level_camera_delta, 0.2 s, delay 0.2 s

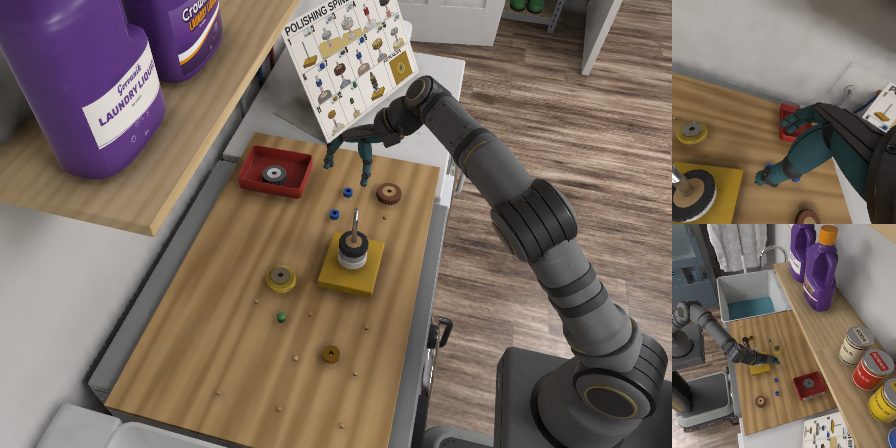R 38 716 737, -21 93 -30, -80 1 60, 70, tips 13 -2 104, 20 80 106, 5 80 105. Base. Camera 902, 2 76 64, 100 -3 0

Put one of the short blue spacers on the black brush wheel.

R490604548502501500501t500500500i500501500m500501500 B500500500
